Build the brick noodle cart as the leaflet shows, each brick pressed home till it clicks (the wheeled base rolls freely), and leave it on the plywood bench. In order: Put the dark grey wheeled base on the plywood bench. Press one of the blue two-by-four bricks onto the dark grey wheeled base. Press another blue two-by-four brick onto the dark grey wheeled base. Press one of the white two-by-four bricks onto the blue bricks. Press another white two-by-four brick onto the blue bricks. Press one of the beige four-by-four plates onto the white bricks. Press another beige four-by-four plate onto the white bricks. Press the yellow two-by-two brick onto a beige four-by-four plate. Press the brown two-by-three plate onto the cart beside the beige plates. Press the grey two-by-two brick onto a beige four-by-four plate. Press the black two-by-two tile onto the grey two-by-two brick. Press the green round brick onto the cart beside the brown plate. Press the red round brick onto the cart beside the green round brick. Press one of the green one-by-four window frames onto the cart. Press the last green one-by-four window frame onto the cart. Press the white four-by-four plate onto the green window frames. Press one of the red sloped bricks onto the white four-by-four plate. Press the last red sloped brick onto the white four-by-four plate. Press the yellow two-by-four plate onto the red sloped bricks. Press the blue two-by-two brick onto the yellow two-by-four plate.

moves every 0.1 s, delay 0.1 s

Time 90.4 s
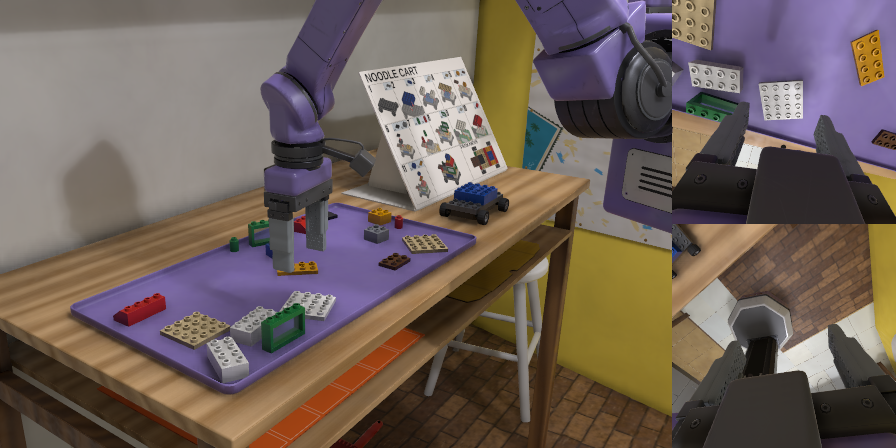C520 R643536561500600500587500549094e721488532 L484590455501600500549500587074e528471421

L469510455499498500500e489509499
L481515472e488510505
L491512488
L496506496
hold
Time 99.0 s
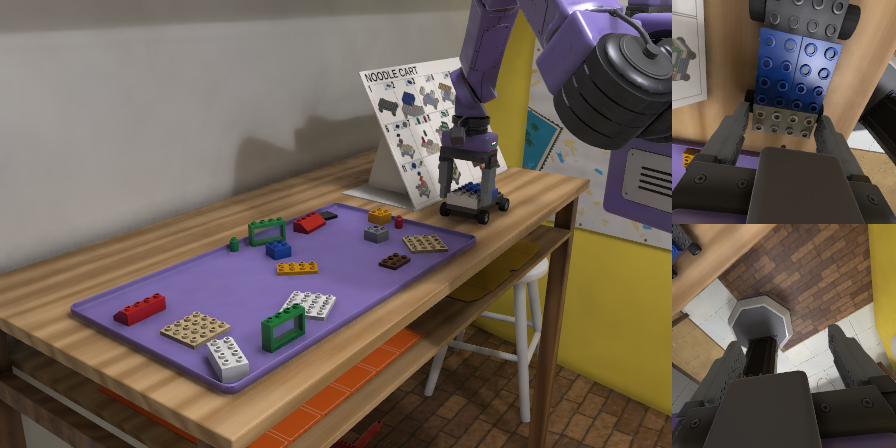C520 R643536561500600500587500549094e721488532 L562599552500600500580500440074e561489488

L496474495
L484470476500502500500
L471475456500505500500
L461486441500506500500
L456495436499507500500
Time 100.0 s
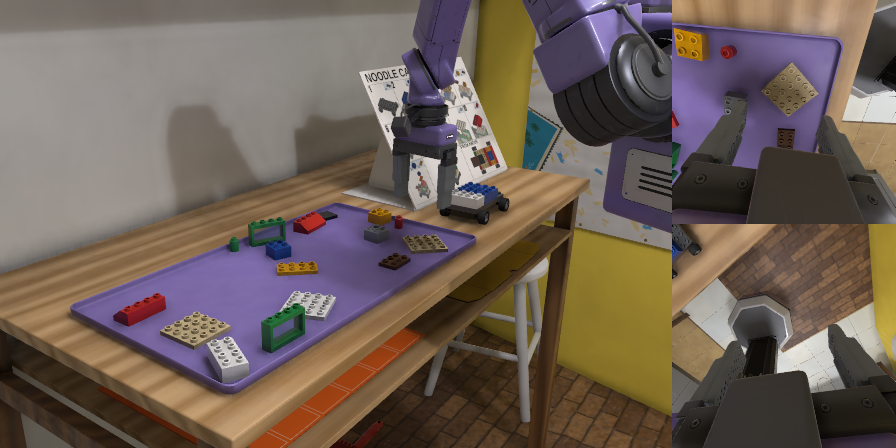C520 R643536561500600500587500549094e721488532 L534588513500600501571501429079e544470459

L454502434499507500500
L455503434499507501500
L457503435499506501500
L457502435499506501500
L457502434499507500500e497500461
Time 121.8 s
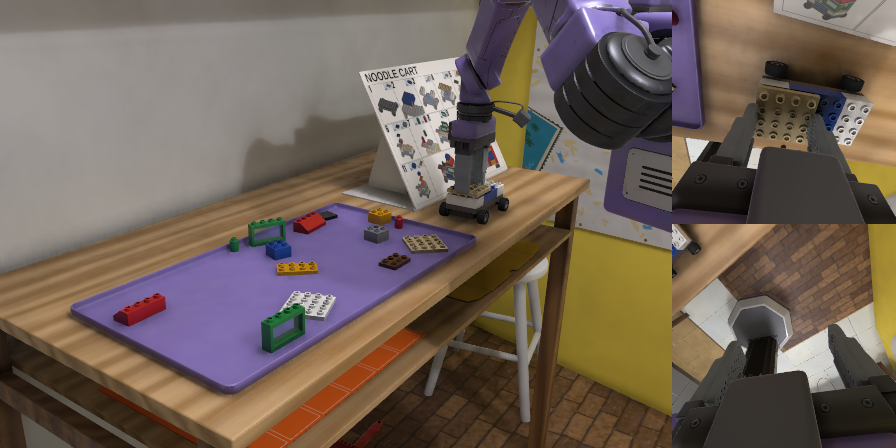C520 R643536561500600500587500549094e721488532 L564593556500600500560500580056e566488488

L500516500499500500500e492510505
L500519499e492512507
L499522498498500499500
hold
hold
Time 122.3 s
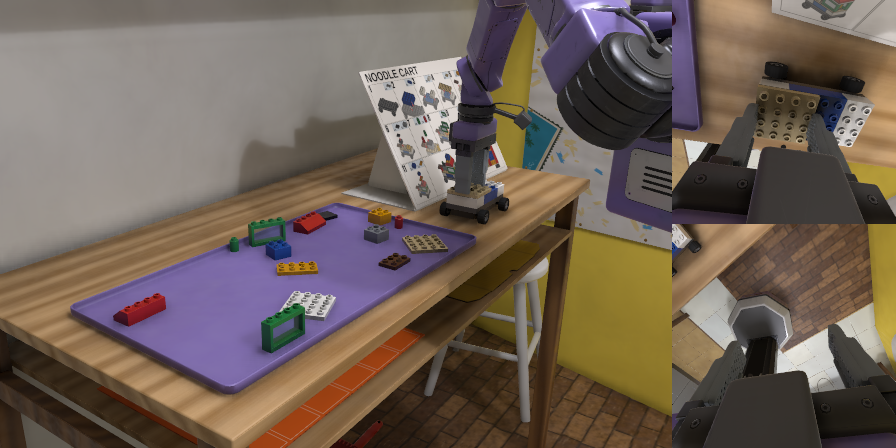C520 R643535560500600500587500549094e721488533 L564594556500600500560500580057e563490489

hold
hold
L499509499499500500500e495503501
L499501499500500500500e491498497
L500499499
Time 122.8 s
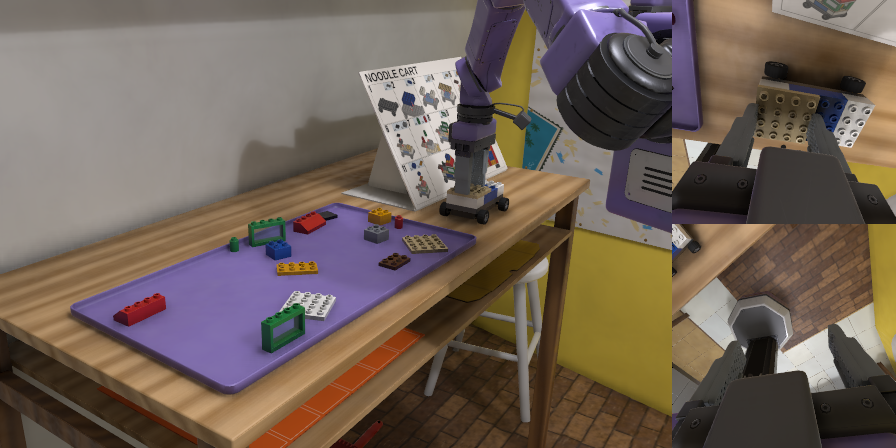C520 R643535560500600500587500549094e721488532 L564594556500600500560500580057e562490488

L500499500500500500514
L500499500500500500511
hold
hold
L499499500
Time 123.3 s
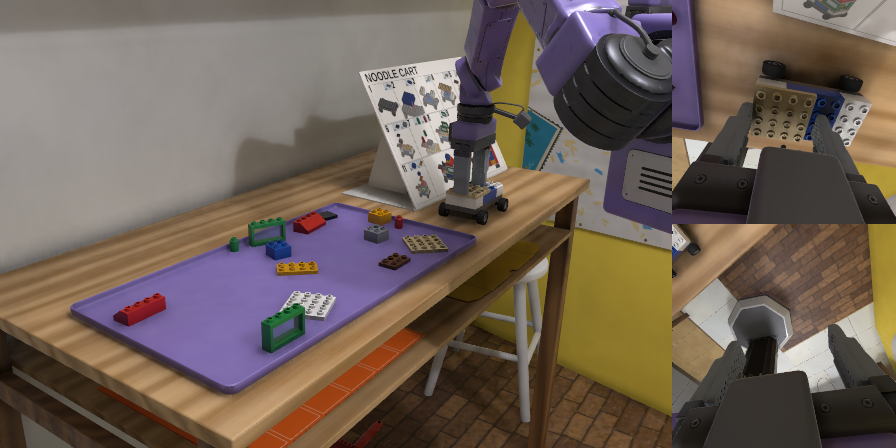C520 R643535561500600500587500549094e721488532 L564594556500600500560500580067e560489488

L498488497500502500500
L495477491500506500500
L482480472500516500500
L469493451500526500500
L461507438500532500500e459477463
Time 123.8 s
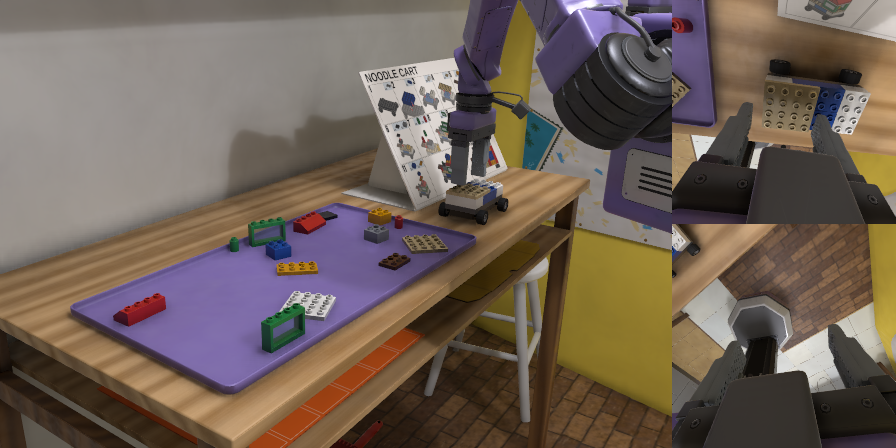C520 R643536561500600500587500549094e721488532 L562588553500600500567500575067e558484483

L459513434499534500494e456484461
L459516434499534500500
L461517437499533500500
L471519451499526500500
L482520467499518500500
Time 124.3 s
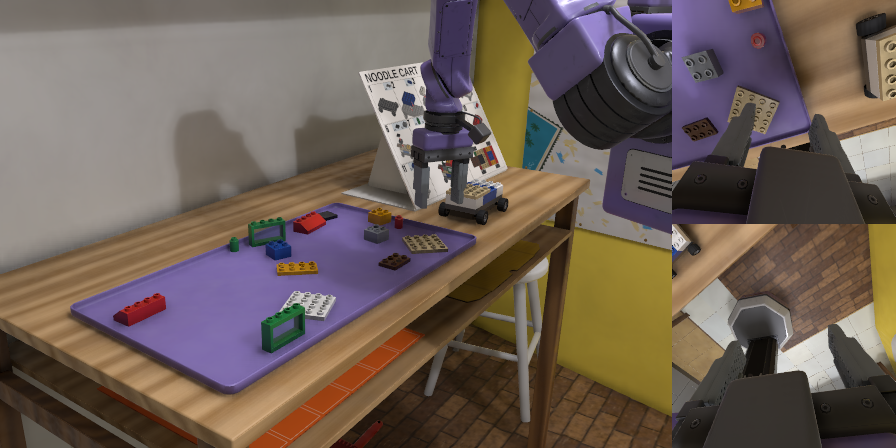C520 R643536561500600500587500549094e721488532 L543593524500600501595500531061e539476465

L491515483499509500500
hold
hold
hold
hold
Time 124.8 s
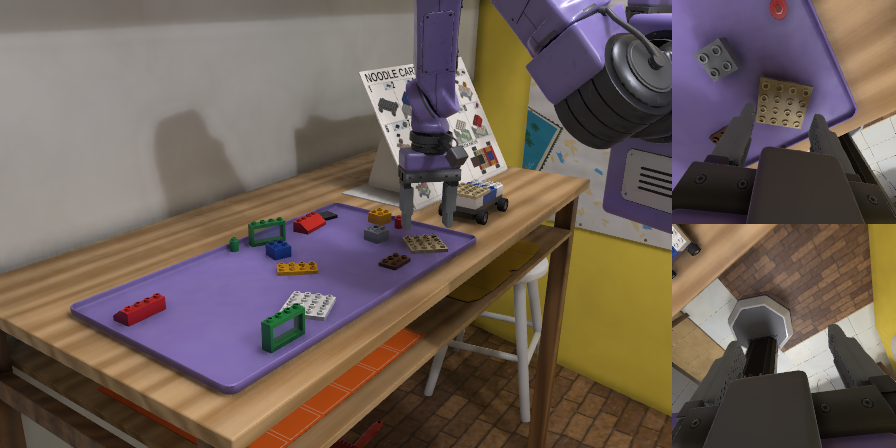C520 R643536561500600500587500549094e721488532 L538599515500600500599500515061e534478462

L499504500
L498508500
L498513500
L499515500
L500511500
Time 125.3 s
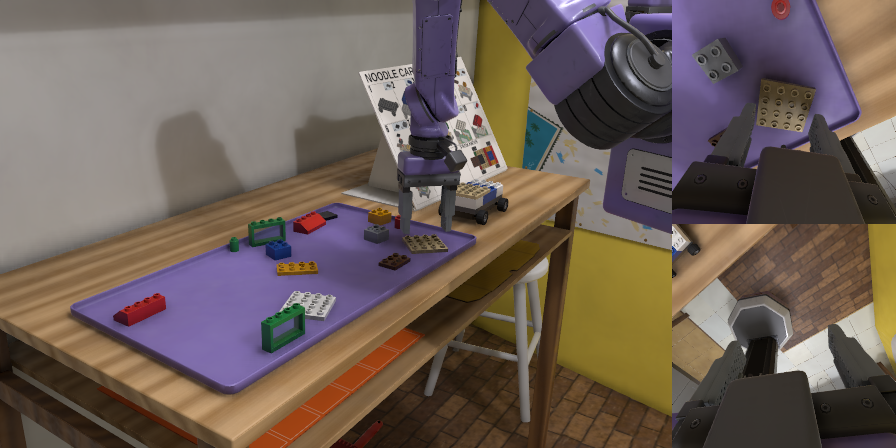C520 R643536561500600500587500549094e721488532 L538601515500600500599500515061e533479463

hold
hold
hold
L501507500
L501513500
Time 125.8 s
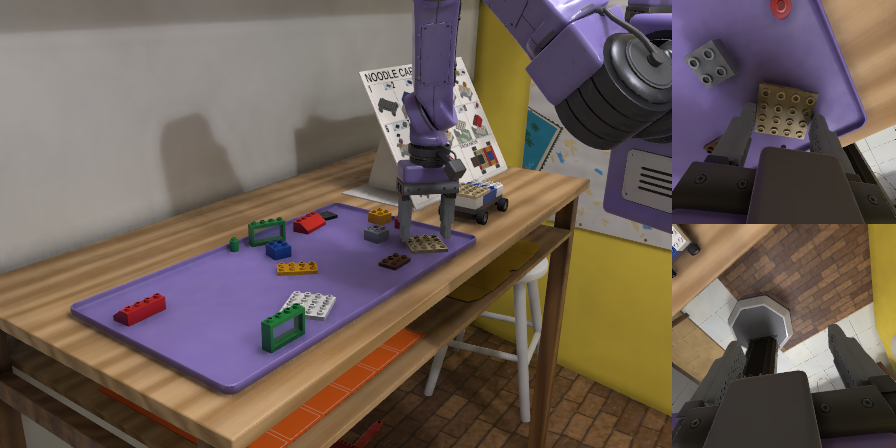C520 R643536561500600500587500549094e721488532 L538604515500600500599500515061e533480465

L501509500
L500499500
L500499500500500500500
L499500500
hold
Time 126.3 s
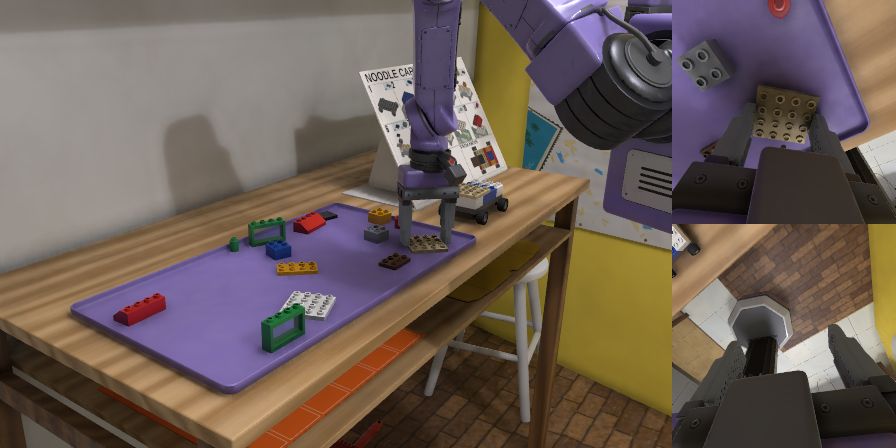C520 R643536561500600500587500549094e721488532 L538606515500600500599500515061e534481467

L500501500500500500460
L500500500500500500460
L500500500500500500460
L499501500500500500490
L499499500500500500490
L499488500500500500490
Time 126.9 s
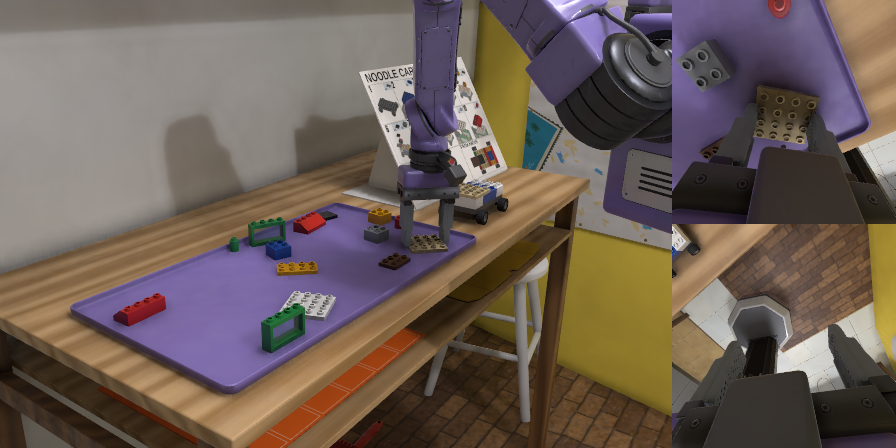C520 R643536561500600500587500549094e721488532 L538606515500600500599500515056e534481467

L501474503500501500500e498489484
L511462517500508500500
L523458533500515500500
L533467548500521500500
L538479557500524500500
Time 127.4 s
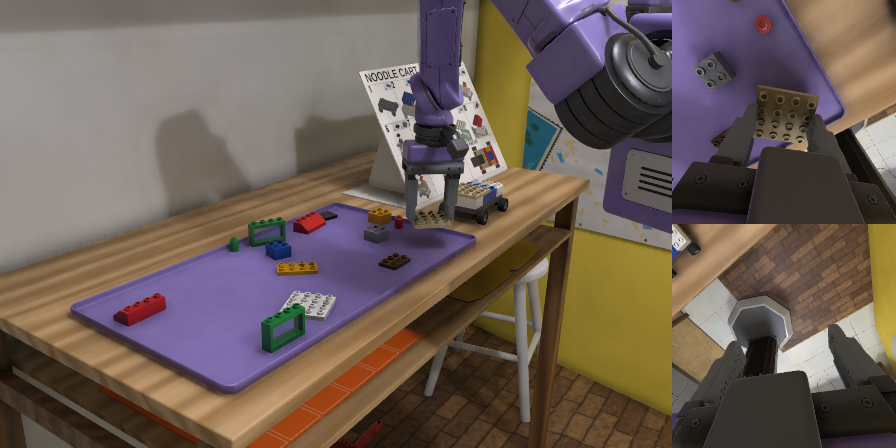C520 R643535561500600500587500549094e721488532 L541594520499600500600501507056e535478463

L540488562500525500500
L541489564500526499500
L541489564501526499500e518531540
L542490564501526500500e523535540
L542496562501525500500
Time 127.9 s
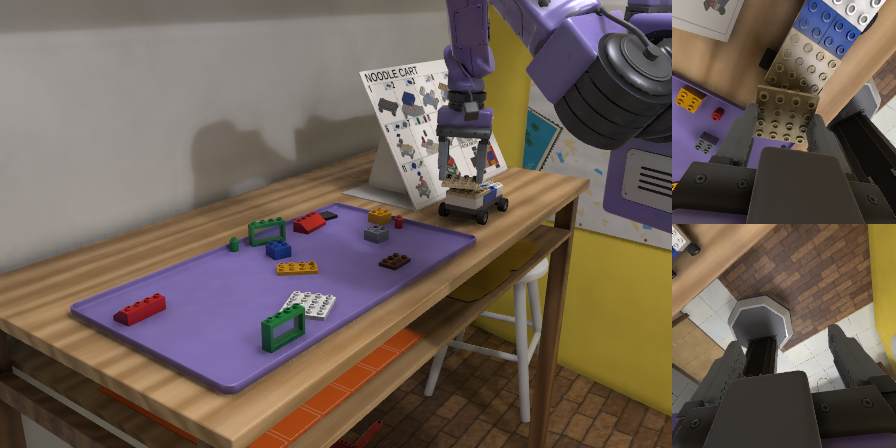C520 R643536561500600500587500549094e721488532 L560586548500600499594500467056e542487479

L539503558501523500500
L527515540501516500500
L513523521
L503519506
hold
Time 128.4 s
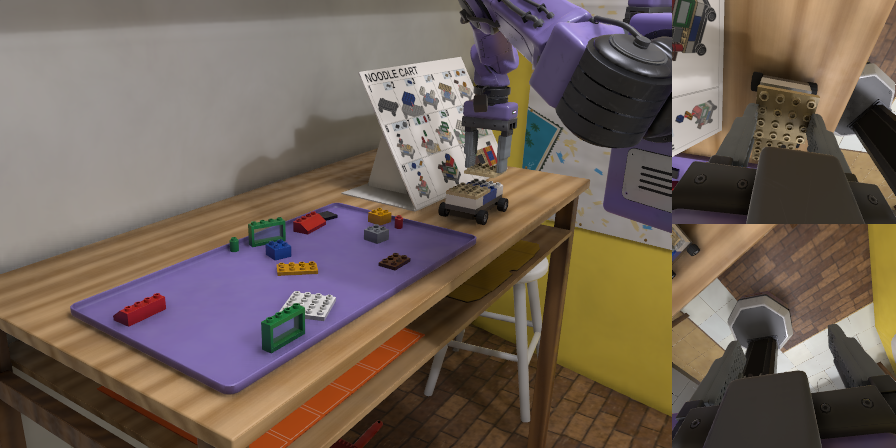C520 R643536562500600500587500549094e721488532 L575589570499600499580500440056e555504494

L499502500
hold
hold
L499501499
L497501496
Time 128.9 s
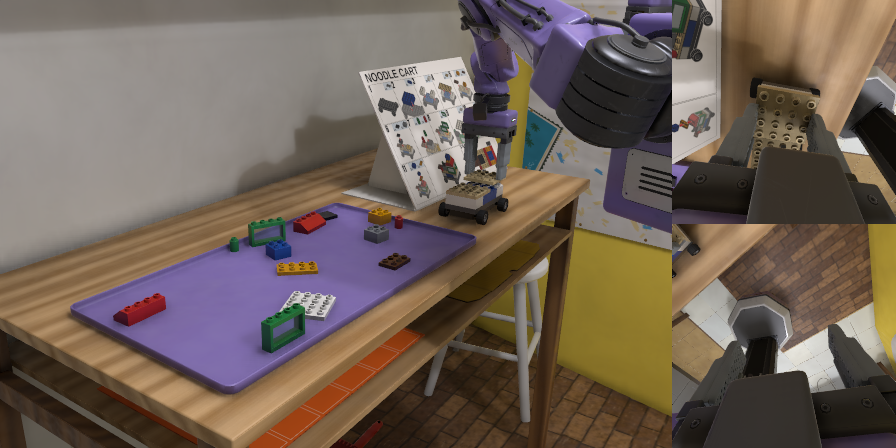C520 R643536561500600500587500549094e721488532 L575591570499600500580500440056e555506494

L495502494
L495504495
L497505497
L499505498
L500503499
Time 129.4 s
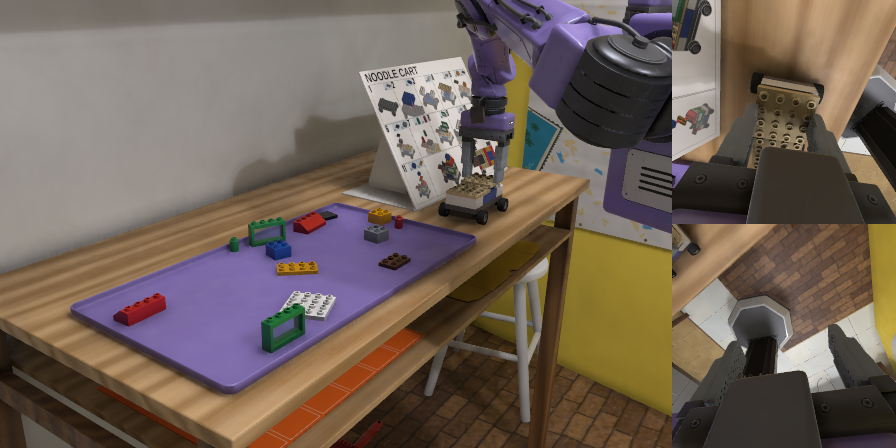C520 R643536561500600500587500549094e721488532 L573593568499600500580500440056e554505494

L501502499
L502502498
L501502499
L500501500
L499501501
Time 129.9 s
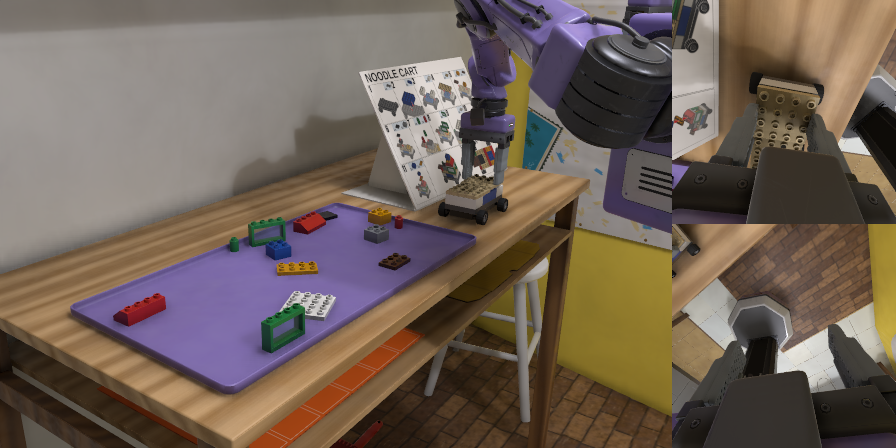C520 R643536561500600500587500549094e721488532 L573593568499600500580501440056e553505493

L498501501
hold
L498501501
hold
hold
